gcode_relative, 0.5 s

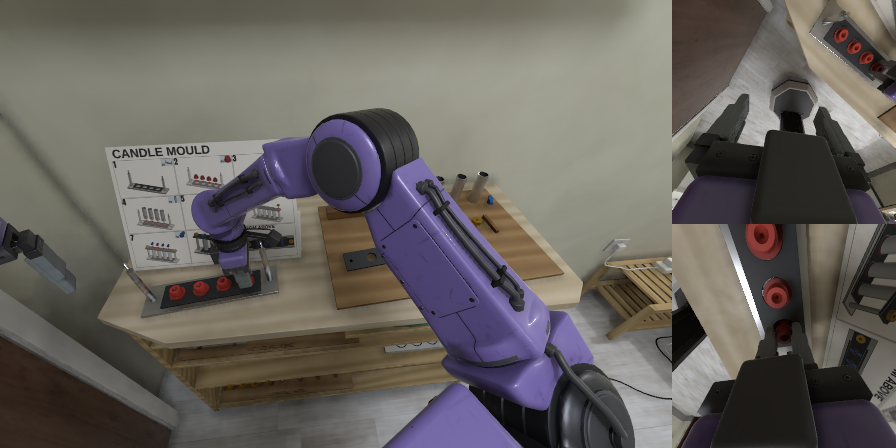R 564 -90 882, 0 0 -100, 93 -37 0, 23. L 511 186 1106, 0 0 -100, 0 -100 0, 94. Base. Head -34 43. Camera 119 -46 1426, 60 -41 -69, -56 -83 0

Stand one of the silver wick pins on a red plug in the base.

T1 G91 G1 X0.5 Y0.1 Z11.5 A0.0 B0.0 C0.0 S38.4
